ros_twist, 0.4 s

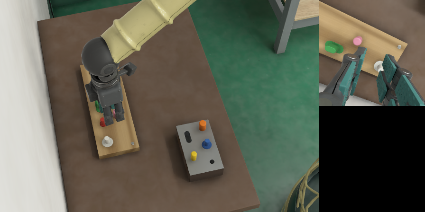R 864 67 934, -1 0 -100, -49 87 0, 30. Camera 632 761 2097, 8 -53 -85, -99 -13 -2

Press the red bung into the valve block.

twist: {linear: {x: 0.102, y: -0.013, z: -0.064}, angular: {x: 0.00, y: 0.01, z: 0.22}}
gripper: {position: 0.030}
